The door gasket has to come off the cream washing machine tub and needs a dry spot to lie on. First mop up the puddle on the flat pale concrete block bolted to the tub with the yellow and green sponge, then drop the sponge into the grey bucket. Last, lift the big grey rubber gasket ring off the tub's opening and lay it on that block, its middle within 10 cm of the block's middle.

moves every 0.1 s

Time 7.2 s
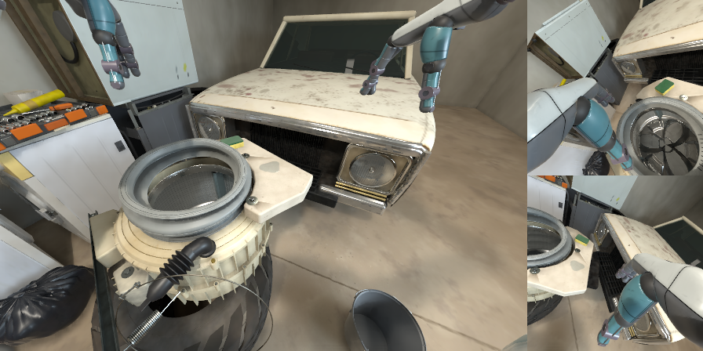C538 R572524354500600500463500593119t521486652i530630654m506630655e662482248 L426515357500600500537500407119t521513652i530370654m506370654e372535273 E479539

hold
E493509
E477529
E462549
E458554
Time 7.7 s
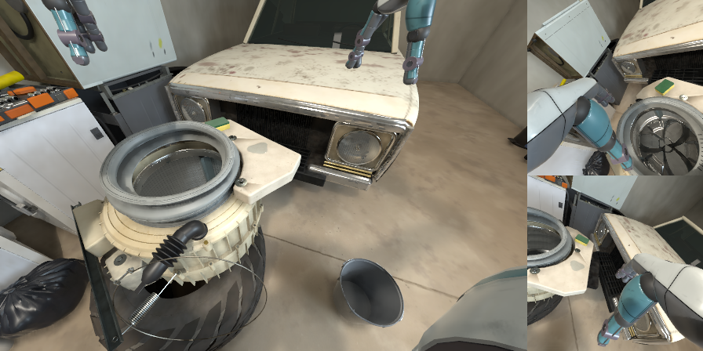C546 R560522361500600500454500589119t521486652i530630654m506630655e660479265 L414512350500600500546500411119t521513652i530370654m506370654e368532261 E473546

E470539
hold
hold
hold
hold
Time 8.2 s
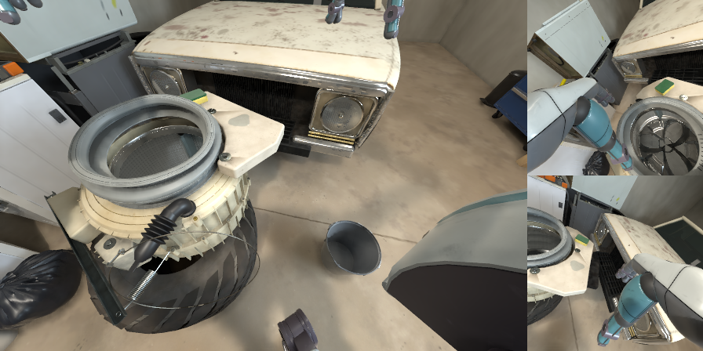C552 R549520367500600500447500585119t521486652i530630654m506630655e656477279 L405510344500600500553500415119t521513652i530370654m506370654e366530252 E469552

hold
hold
hold
hold
R501500502
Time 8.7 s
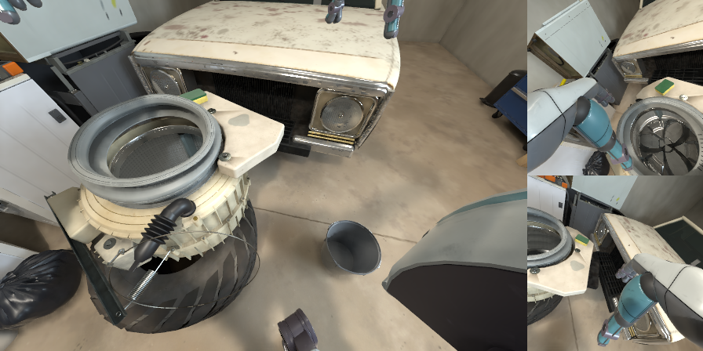C552 R549520367500600500447500585119t521486652i530630654m506630655e656477279 L405510344500600500553500415119t521513652i530370654m506370654e366530252 E468552

R502500504500500501500
R503501506500501502500e503509504
R504501508500501502500e505512505
R505502510500501502500e504513507
R505502512500501503500e505515507
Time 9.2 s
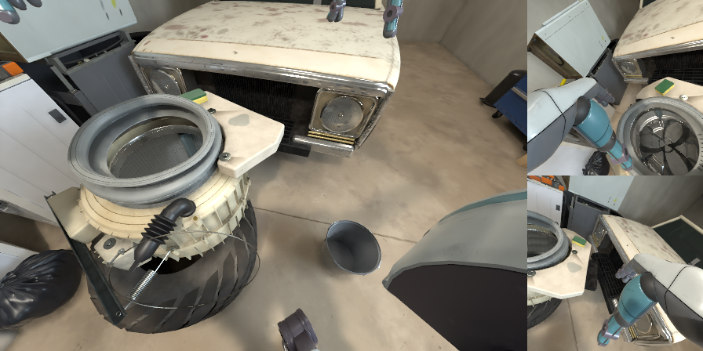C552 R551520371496600500449498586119t521486652i530630654m506630655e658482281 L405510344500600500553500415119t521513652i530370654m506370654e366530252 E468552

R506503514500501504500e505517508
R507503516500502504500e505520510
R507505517500502504500e505522512
R506506519500501504500e504524514
R506507521500502504500e503525515
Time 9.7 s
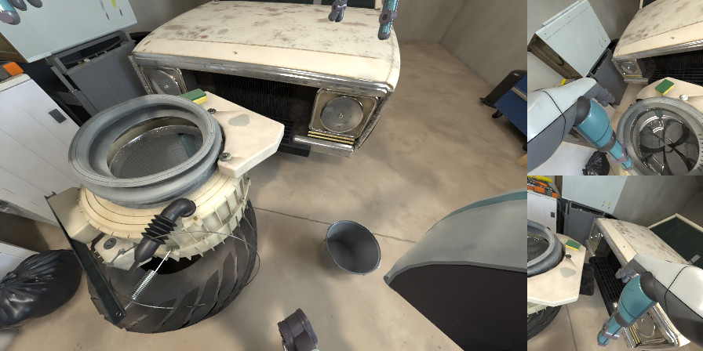C552 R554522380488599500451495587119t521486652i530630654m506630655e661493287 L405510344500600500553500415119t521513652i530370654m506370654e366530252 E468552

R506509522500502504500e502527516
R505510524500502504500e501529518
R503513524499501505500e500531519
R502515525499501505500e498532520
R500516527499502504500e496533522
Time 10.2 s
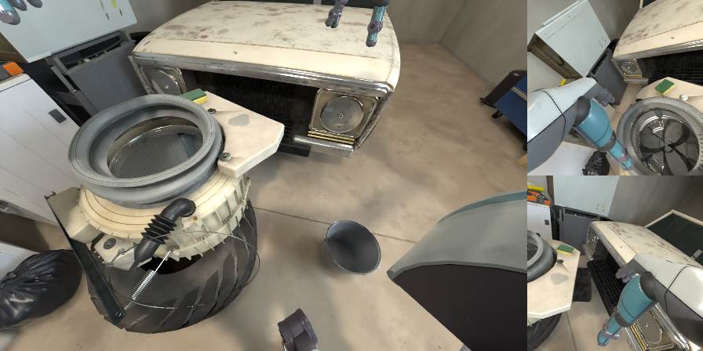C552 R555529393479598498454492589119t521486652i530630654m506630655e661509296 L405510344500600500553500415119t521513652i530370654m506370654e366530252 E468552

R497518528499502504500e493533524
R493520528499501504500e491535525
R490521528499500504500e488533526
R487521528499500503500
R483523527498500503500
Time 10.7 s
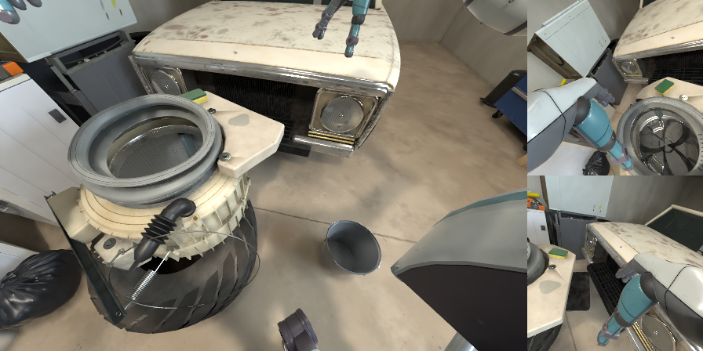C552 R550539408472596495456491589119t521486652i530630654m506630655e655527310 L405510344500600500553500415119t521513652i530370654m506370654e366530252 E468552

R479524527498500502500e479532530
R475524527498500502500e476529529
R471522526499499502500e474524529
R467524524499499501500e471524529
R463522523499498500500e467524530
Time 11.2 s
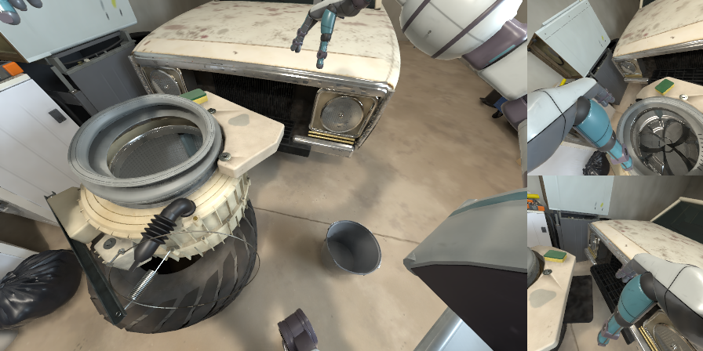C552 R535552422469595491454494589119t521486652i530630654m506630655e641543327 L405510344500600500553500415119t521513652i530370654m506370654e366530252 E468552

R459521521499498500500e465520529
R456520519499498500500e463518528
R453517517500497499500e461516527
R451516514500497498500e460512526
R449514512500497498500e458509525
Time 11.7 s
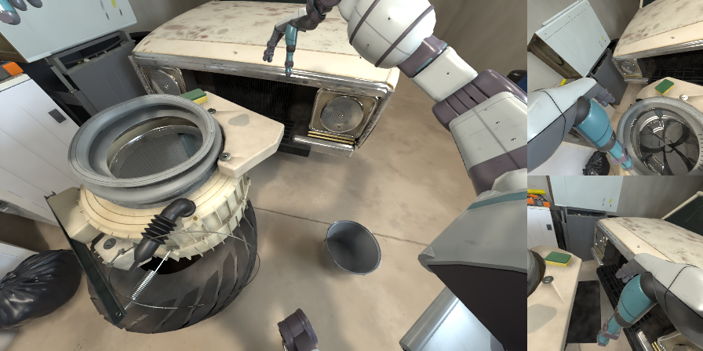C552 R510562431472595486449497586119t521486652i530630654m506630655e620552342 L405510344500600500553500415119t521513652i530370654m506370654e366530252 E468552

R448512510501497498500e458507523
R447510508501496497500e457504521
R447508505502496497500e456502520
R447505503502497496500e456500518
R448504501502497496500e457498516
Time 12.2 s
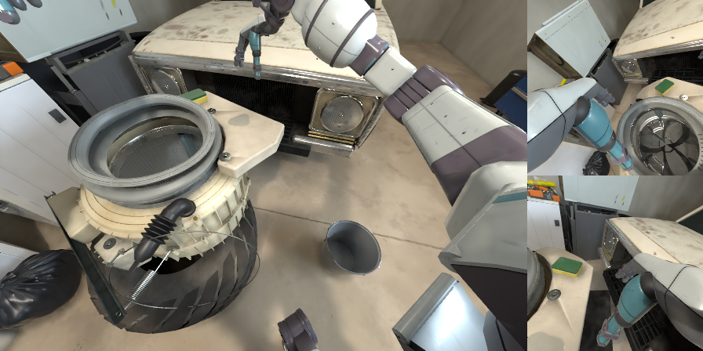C552 R482566434478597485443500582119t521486652i530630654m506630655e596554353 L405510344500600500553500415119t521513652i530370654m506370654e366530252 E468552

R449502500503496496500e457496514
R451500499503496496500e458494512
R453498497503497496500e460493510
R455497495504497496500e463492508
R457497494504497496500e464490507
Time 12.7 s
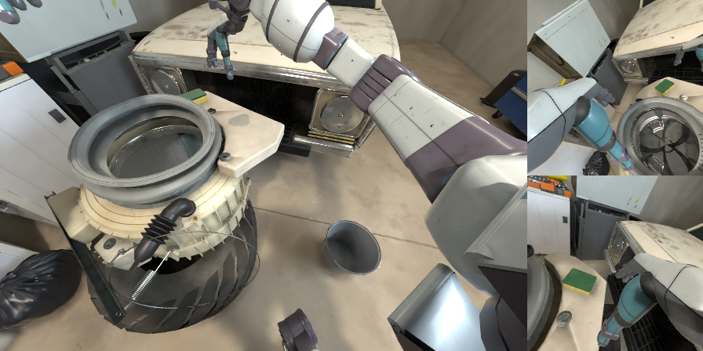C552 R457566433487599489438501578119t521486652i530630654m506630655e573551360 L405510344500600500553500415119t521513652i530370654m506370654e366530252 E468552

R460496494504497496500
R463495494504497496500
R466495494504498496500
R469494494504498497500e473490502
R472495494503498497500e477489501
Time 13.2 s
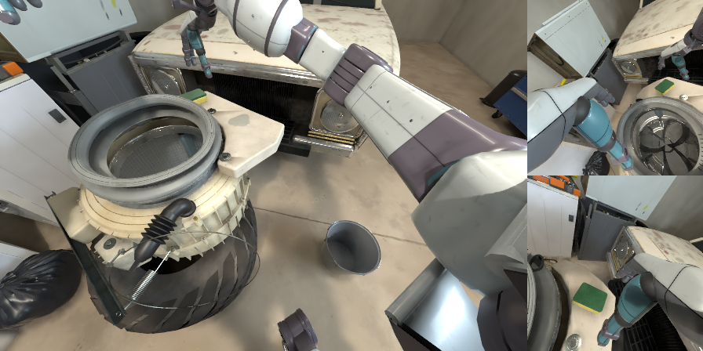C552 R438564430495600495434500575119t521486652i530630654m506630655e556546361 L405510344500600500553500415119t521513652i530370654m506370654e366530252 E468552

R476494493503498497500
R479495494503498497500
R482495495503499498500
R484496496502499499500
R488497497502499499500
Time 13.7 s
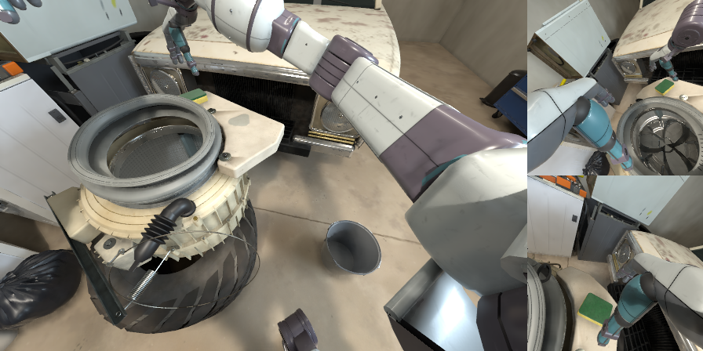C552 R428561427499600499432500574119t521486652i530630654m506630655e546542361 L405510344500600500553500415119t521513652i530370654m506370654e366530252 E468552

R491498497
R495499498501500499500
hold
hold
R500500500
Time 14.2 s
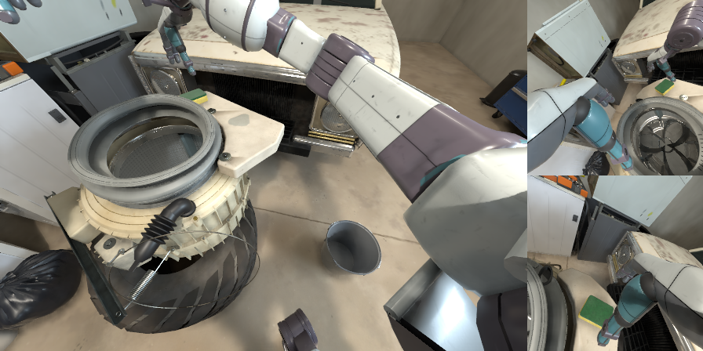C552 R427561427500600500432500573119t521486652i530630654m506630655e543542361 L405510344500600500553500415119t521513652i530370654m506370654e366530252 E468552

hold
hold
R500503500t500503501i500497501m500497500
R500507500t500506501i500493501m500493500
R500511500t500510501i500490501m500490500
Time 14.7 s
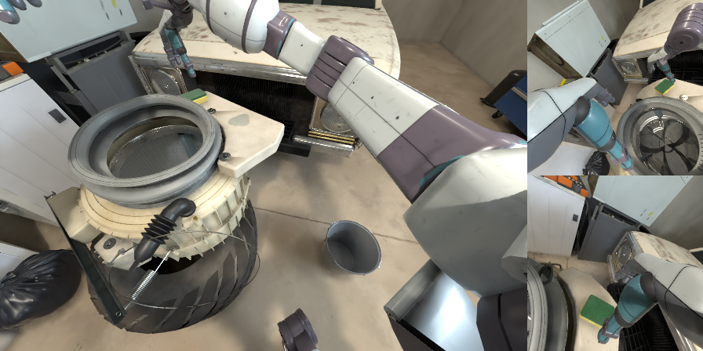C552 R427563427500600500432500573113t522491653i530624655m506625654e543542361 L405510344500600500553500415119t521513652i530370654m506370654e366530252 E468552

R499514500t500511501i500490500m500489500e503504500
R499517500t500511500i500491500m500489500
R500518500t500501500i500501500m500499500
R500519500t500507500i500496500m500498500
R500518501t500501500i500499500m500498500
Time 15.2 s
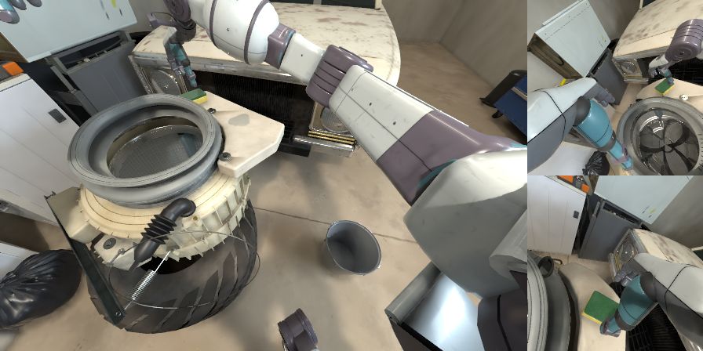C552 R426572427500600500432500573093t522502654i530615655m506616654e545546361 L405510344500600500553500415119t521513652i530370654m506370654e366530252 E468552

R499519501t500504500i500497500m500495500
R499519500t500499500i500501500m500499500
R499519500500499500500t500510500i500494500m500497500
R500519500t499500500i500500499m500499500
R500517500t500500499i500497500m500498500e503506499
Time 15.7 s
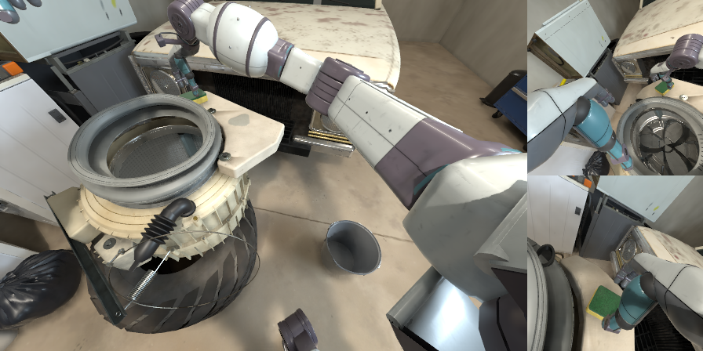C552 R426582427500600500431500573084t521507654i530612655m506612654e545552360 L405510344500600500553500415119t521513652i530370654m506370654e366530252 E468552

R499515500e502504499
R499512500t500499500
R499509500
R500504500
R500501500
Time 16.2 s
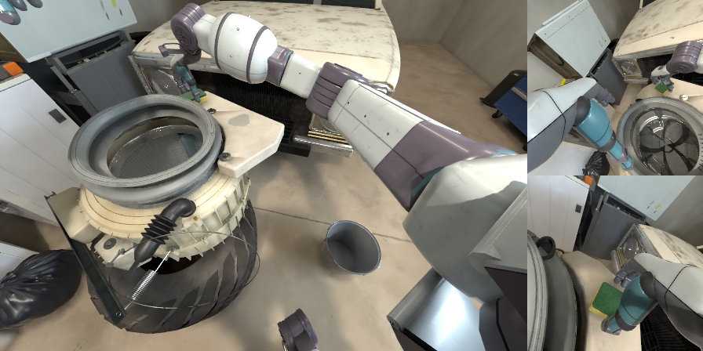C552 R426587427500600500431500573085t521505653i530610655m506611654e546554360 L405510344500600500553500415119t521513652i530370654m506370654e366530252 E468552

hold
hold
R500502500t500502500i500498500m500497500
R500505500t500506500i500494500m500493500
Rt500509500i500491500m500490500
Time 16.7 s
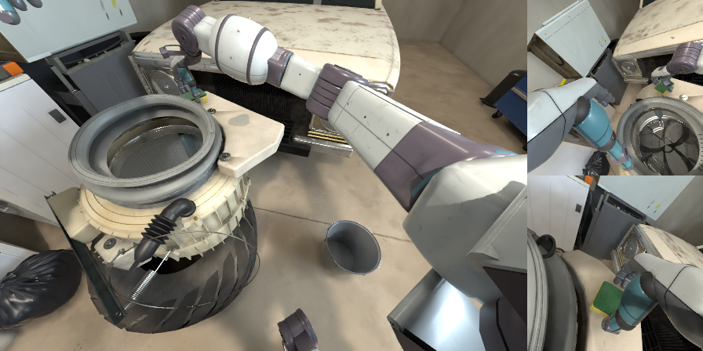C552 R426588427500600500431500573077t521509653i530606655m506607655e546554360 L405510344500600500553500415119t521513652i530370654m506370654e366530252 E468552

Rt500511500i500490500m500489500
Rt500510500i500489500m500489500
Rt500510500i500489500m500490500
Rt500509500i500495500m500495500
Rt500502500i500499500m500499500
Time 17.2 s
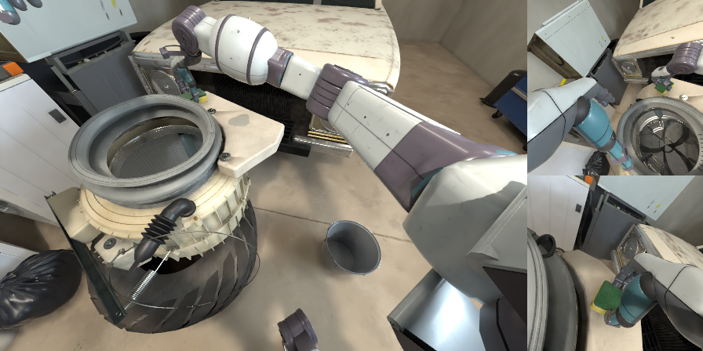C552 R426588427500600500431500573053t521520654i530594655m506594655e546555360 L405510344500600500553500415119t521513652i530370654m506370654e366530252 E468552

Rt500505499i500494499m500496499
Rt501512498i500488498m500493499
Rt501518497i500485497m500492498
Rt501517497i500487498m500492498
Rt501513498i500491499
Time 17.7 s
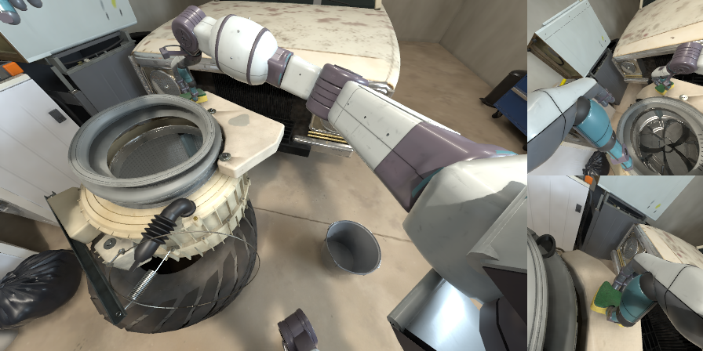C552 R426588427500600500431500573037t522529652i530584654m506588653e546555360 L405510344500600500553500415119t521513652i530370654m506370654e366530252 E468552

Rt500507499i500495500m500495500
Rt500503500i500497500
R500501500t500502500
Rt500502500i500497500m500497500
Rt500502500
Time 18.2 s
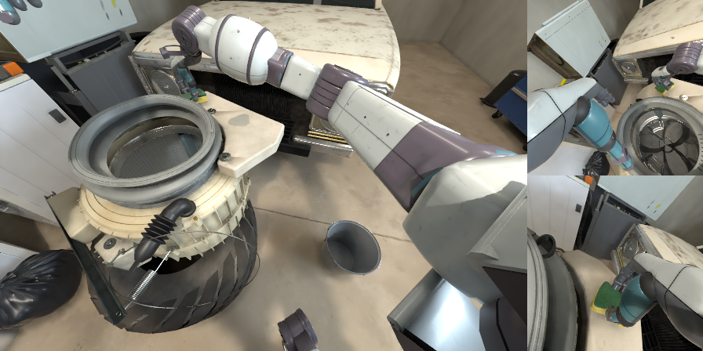C552 R426588427500600500431500573039t521526653i530585655m506586654e546555360 L405510344500600500553500415119t521513652i530370654m506370654e366530252 E468552

Rt500502500i500497500
hold
R500500500t500503500i500498500
R501495500
R502490500
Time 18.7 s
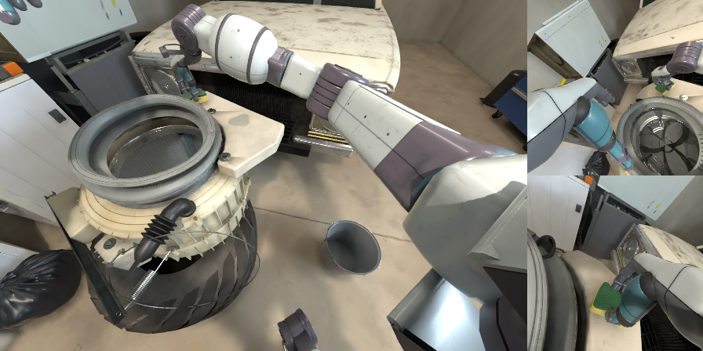C552 R426587427500600500431500573043t521523654i530586655m506586655e546554360 L405510344500600500553500415119t521513652i530370654m506370654e366530252 E468552

R504484501500501500500i500497499
R506480501t501504499
R509482501500501500500
R512488500
R518492499500501500500
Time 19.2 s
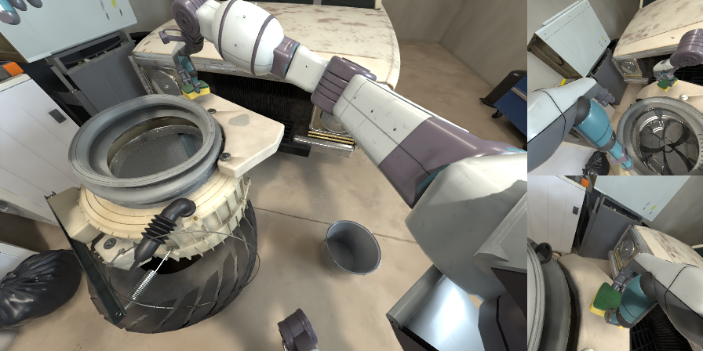C552 R431579427500600500433500574043t521522653i530585655m506586655e549551361 L405510344500600500553500415119t521513652i530370654m506370654e366530252 E468552

R523493498500502500500e523496502
R527495496
R528495494
R528496493499501500500
R527498491499502499500
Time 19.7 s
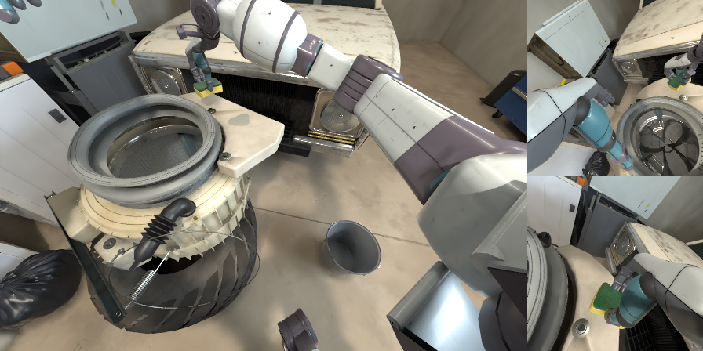C552 R445576424500600500435500576043t521522653i530585655m506586655e563551361 L405510344500600500553500415119t521513652i530370654m506370654e366530252 E468552

R524500490499502499500
R522500488
R522500487500502500500
R522501485e526499496
R521503483499501500500
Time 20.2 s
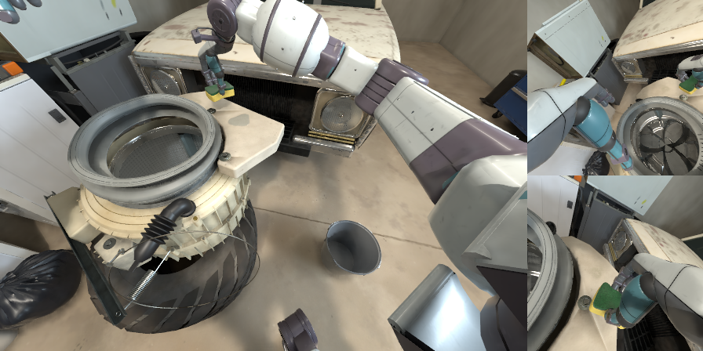C552 R457576417500600501437499578043t521522653i530585655m506586655e577552359 L405510344500600500553500415119t521513652i530370654m506370654e366530252 E468552

R521503483499501500500
R520503483499502500500
R518504483
R516506483499501499500
R514507485
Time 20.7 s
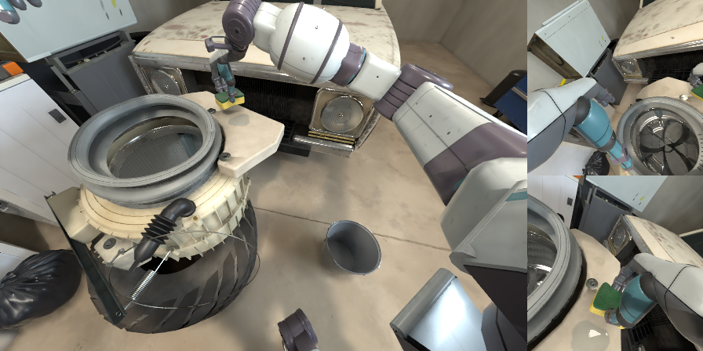C552 R467578408500600500439500579043t521522653i530585655m506586655e590553356 L405510344500600500553500415119t521513652i530370654m506370654e366530252 E468552

R510511487
R507516490e511502496
R505515493
R504511495
R502506497
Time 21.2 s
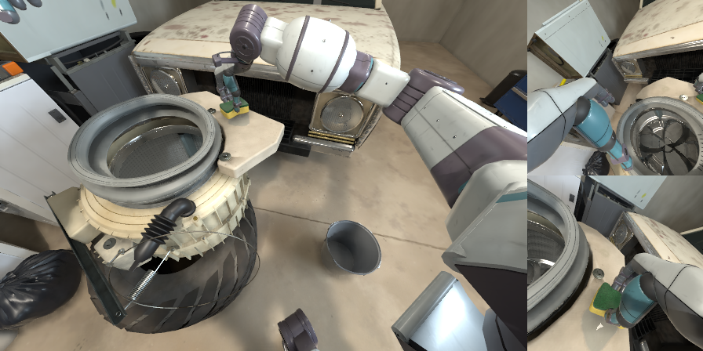C552 R470585404500600500439500579043t521522653i530585655m506586655e595555354 L405510344500600500553500415119t521513652i530370654m506370654e366530252 E468552

hold
hold
R500501500t500506500
R500502499t501512499i500493499m500496499
R500503499t501518497i500489497m500494498
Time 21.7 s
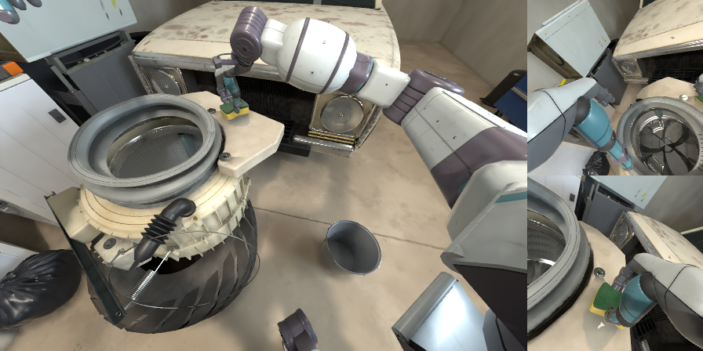C552 R470586403500600500439500579040t522524654i530584655m506585654e596555353 L405510344500600500553500415119t521513652i530370654m506370654e366530252 E468552

R500504499t501522496i500487497m500492498
R500505499t501518496
R500505499t501512497i500493498m500495499
R501505500t500508499i500495499
R501505500t500504500i500497500m500497500
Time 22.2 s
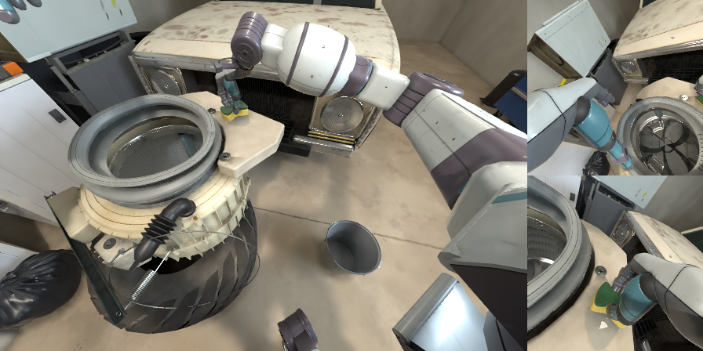C552 R471588403500600500439500579029t522532653i530580654m506582654e596556353 L405510344500600500553500415119t521513652i530370654m506370654e366530252 E468552

R500505500500501500500t500503500i500498500m500498500
Rt500503500
R501504499500500500500
Rt500504500i500497500
hold
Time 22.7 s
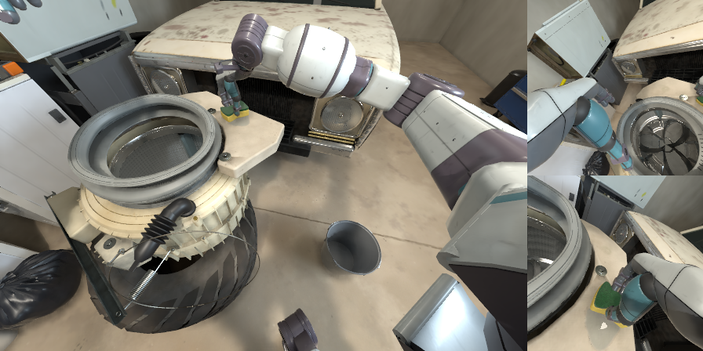C552 R471588403500600500440500580035t521527654i530582655m506583655e597557353 L405510344500600500553500415119t521513652i530370654m506370654e366530252 E468552

R500503500t500504499
Ri500496499
hold
Rm500497500
hold
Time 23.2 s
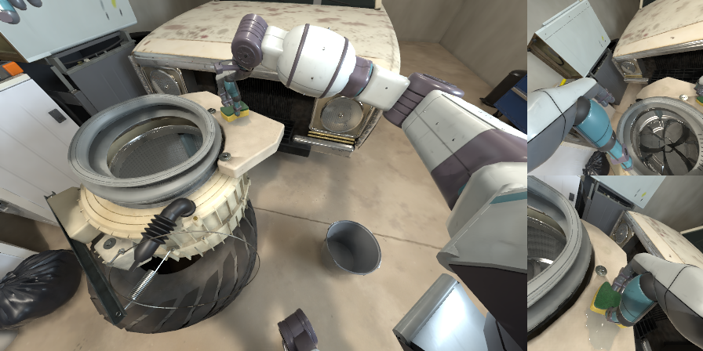C552 R471588403500600500440500580037t521525654i530582655m506583655e596557353 L405510344500600500553500415119t521513652i530370654m506370654e366530252 E468552

Ri500497499
hold
hold
R501503499
hold
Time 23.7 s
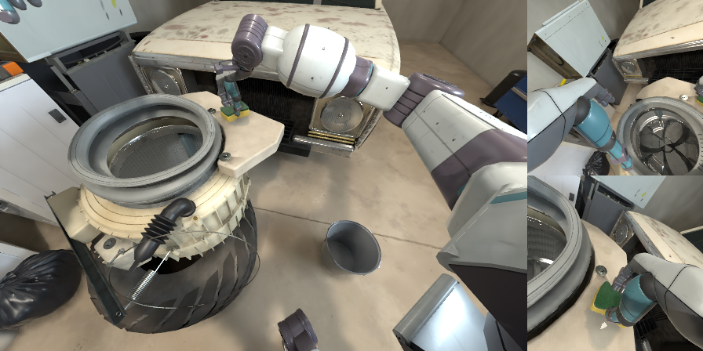C552 R471588403500600500439500580037t521525654i530583655m506583655e597557353 L405510344500600500553500415119t521513652i530370654m506370654e366530252 E468552

R502503498
R503503497
R503503497
R504503497
R504503497
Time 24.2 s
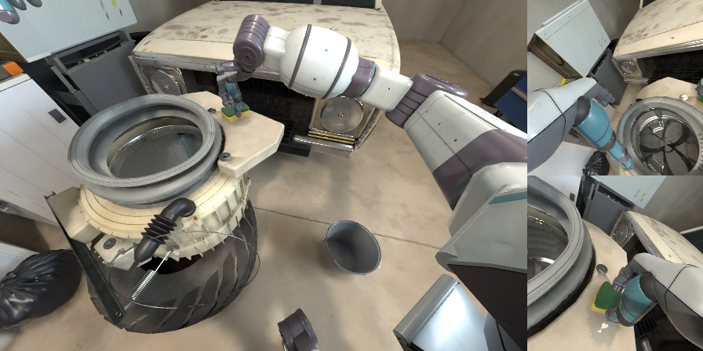C552 R472588401500600500439499580037t521525654i530583655m506583655e598557352 L405510344500600500553500415119t521513652i530370654m506370654e366530252 E468552

R504503496
R503503496
R503503496
R504502496
R504502497
